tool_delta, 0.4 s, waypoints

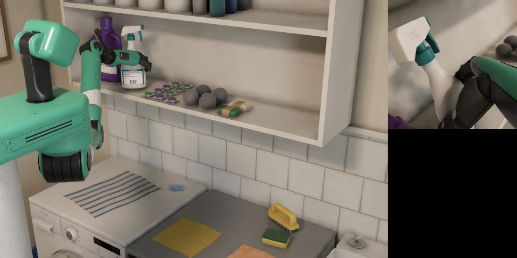R -269 548 2064, 2 57 82, 100 0 -2, 94, tips 21 0 154, 29 114 155, 5 115 154. Camera 1124, -1 38 93, 100 1 0

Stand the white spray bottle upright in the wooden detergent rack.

R492500504500500500485t504540498i500474500m501485499
